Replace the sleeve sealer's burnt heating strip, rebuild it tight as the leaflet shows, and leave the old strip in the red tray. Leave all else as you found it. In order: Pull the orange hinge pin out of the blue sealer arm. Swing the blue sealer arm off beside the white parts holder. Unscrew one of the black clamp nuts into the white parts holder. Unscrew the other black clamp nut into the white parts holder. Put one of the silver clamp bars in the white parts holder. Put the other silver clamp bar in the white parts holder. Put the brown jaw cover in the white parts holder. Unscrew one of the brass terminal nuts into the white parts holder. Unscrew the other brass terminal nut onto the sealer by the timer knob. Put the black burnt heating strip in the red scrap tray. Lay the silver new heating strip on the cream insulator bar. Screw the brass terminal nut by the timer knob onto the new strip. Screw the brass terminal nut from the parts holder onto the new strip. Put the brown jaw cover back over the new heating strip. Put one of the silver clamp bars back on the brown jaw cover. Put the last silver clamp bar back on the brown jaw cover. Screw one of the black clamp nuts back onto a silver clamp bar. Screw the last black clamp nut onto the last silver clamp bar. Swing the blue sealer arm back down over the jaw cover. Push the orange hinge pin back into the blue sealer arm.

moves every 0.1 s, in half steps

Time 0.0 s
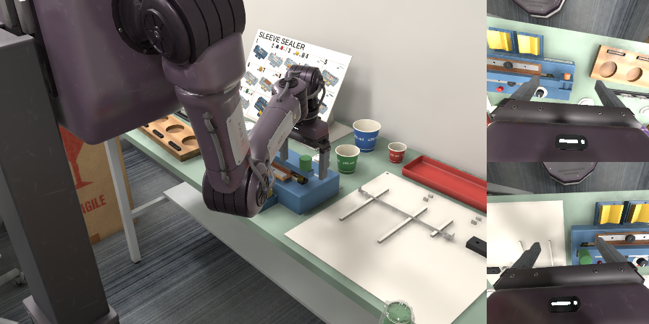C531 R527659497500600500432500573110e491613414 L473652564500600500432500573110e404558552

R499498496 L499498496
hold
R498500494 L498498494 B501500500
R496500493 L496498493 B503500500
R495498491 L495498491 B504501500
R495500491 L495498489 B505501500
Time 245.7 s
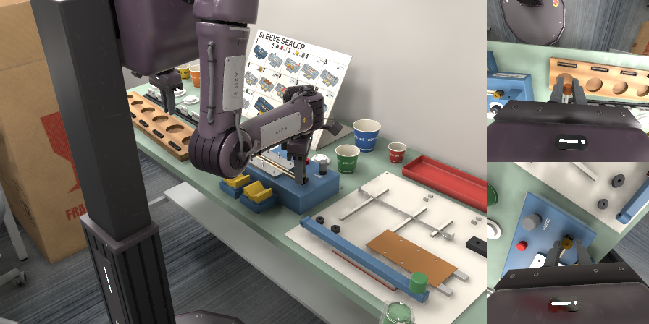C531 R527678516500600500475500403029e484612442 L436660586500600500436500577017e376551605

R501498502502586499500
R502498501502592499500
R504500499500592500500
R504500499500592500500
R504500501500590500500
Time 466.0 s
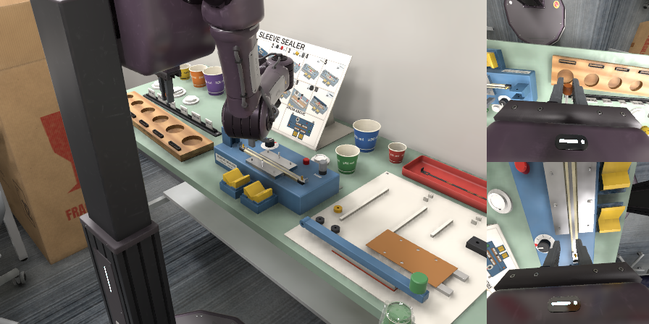C531 R501672555500600500423500436030e497613476 L437650586500600500436500577017e373547604

R498504521e519496515
R499504523
R499504523
R499502523
R499504523
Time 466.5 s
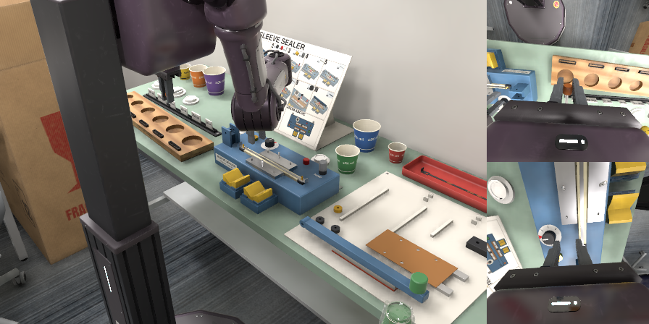C531 R501674562500600500423500436030e501611481 L437650586500600500436500577017e373547604

R497504524
R499504523
R499502523
R499502523
R498502521
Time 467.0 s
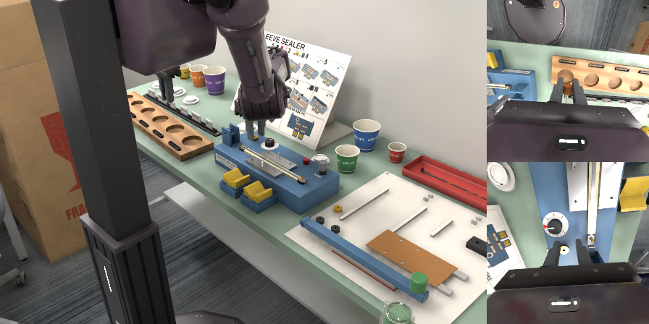C531 R500676570500600500423500436030e505608488 L437650586500600500436500577017e373547604

R501502516
R500500513e515486523
R498500509
R499500504
R501500502
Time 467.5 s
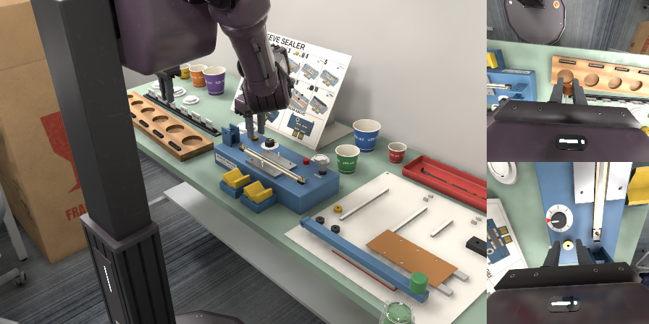C531 R500676573500600500423500436030e507606492 L437650586500600500436500577017e373547604

hold
R499498498
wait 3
R499500496
R499504496
R499508498
R499508498
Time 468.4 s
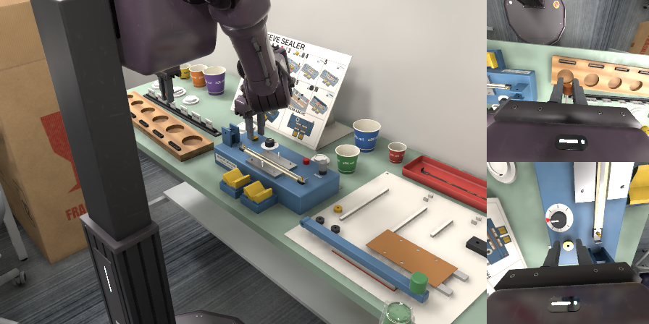C531 R500677573500600500423500436030e508605493 L437650586500600500436500577017e373547604

R499508498
R499506496
R499504498
R499502498
hold
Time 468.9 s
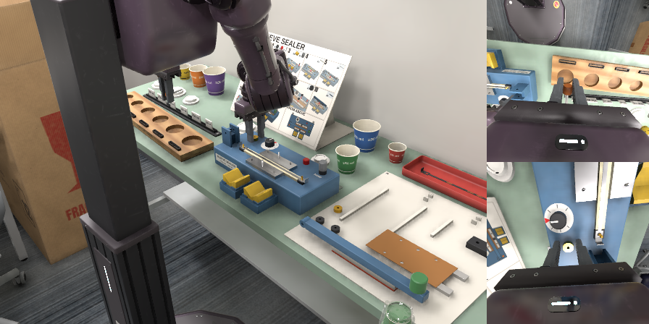C531 R500679574500600500423500436030e509605493 L437650586500600500436500577017e373547604

hold
R499498496500500500470
hold
R499498498
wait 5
R501496496
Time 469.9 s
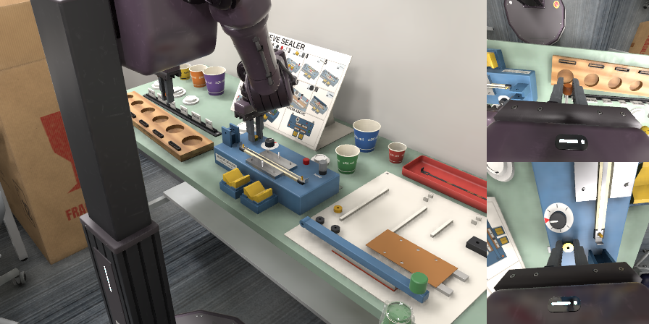C531 R500679574500600500423500436021e509605493 L437650586500600500436500577017e373547604

R501492498
R499488498
R497486497
R496486493500494500500
R497484489500488500500
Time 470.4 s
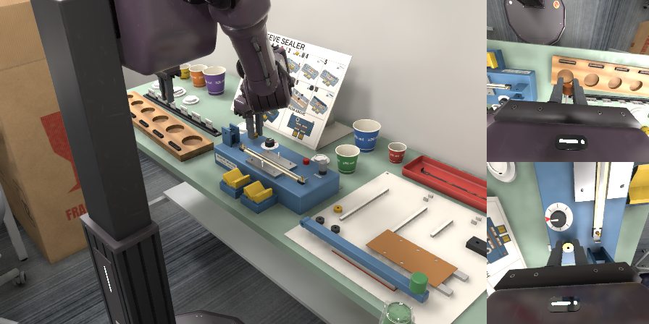C531 R500677573500600500424500435021e508605492 L437650586500600500436500577017e373547604

R495486483500480500500
R493490477500474500500
R491490478500472500500
R491490478500472500500
R492492480500472500500e491506490
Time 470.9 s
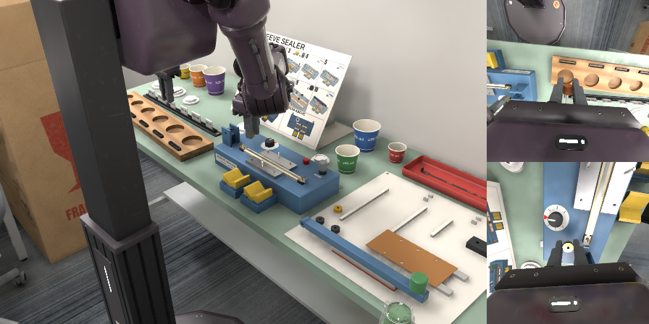C531 R497674569500600500441500419021e507607490 L437650586500600500436500577017e373547604

R492494480500470500500e484508488
R492494480500470500500e482508489
R490494480500472500500
R488496481500472500500e484506488
R489496485500472500500
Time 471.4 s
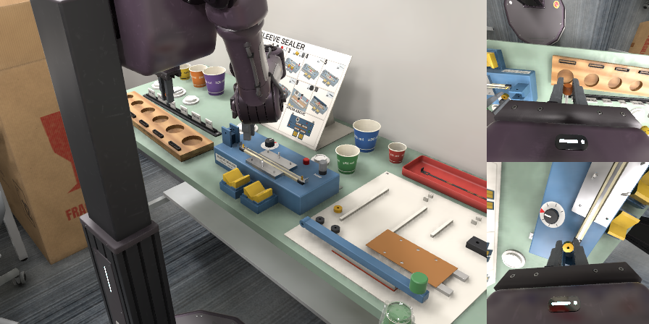C531 R495672564500600500464500407021e502609485 L437650586500600500436500577017e373547604

R488496487500476500500e484506490
R490496488500480500500
R490498488500484500500e489504491
R493498492500486500500
R495500491500490500500
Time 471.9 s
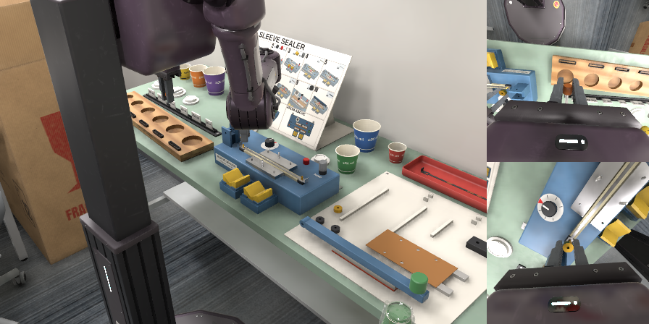C531 R492672561500600500484500401021e499611483 L437650586500600500436500577017e373547604

R496500495500494500500e496502495
R498500494
R499498496
hold
hold
hold
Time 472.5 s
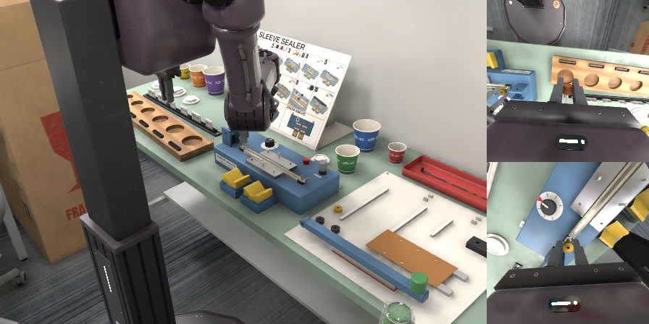C531 R492672561500600500487500401021e498611481 L437650586500600500436500577017e373547604

R501502498
hold
R501502498e503502495
R499504498
R499504496
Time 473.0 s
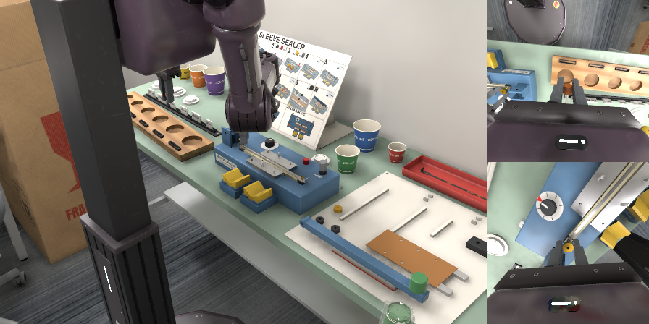C531 R492673561500600500487500401021e498611481 L437650586500600500436500577017e373547604

R501502496
R501502496
R499504498
R499504498
R501502498
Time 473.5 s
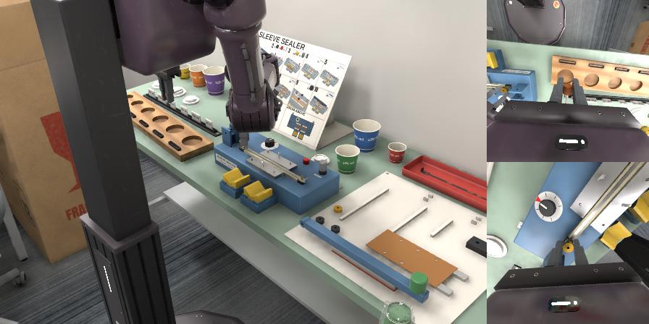C531 R492675561500600500487500401021e500611480 L437650586500600500436500577017e373547604

R499502498
R499502498
R501502496
R501504496
hold
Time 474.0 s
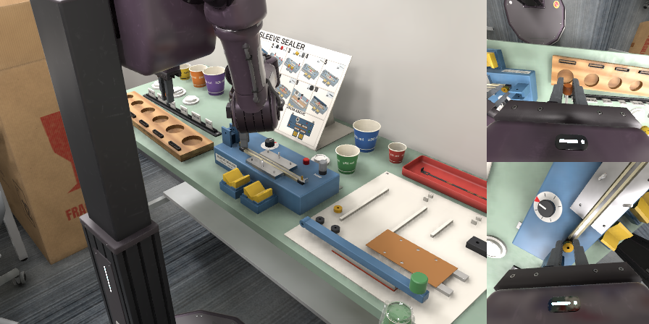C531 R492676561500600500487500401021e501611480 L437650586500600500436500577017e373547604

R501504498
R499504498
R499498498
R501496498
hold
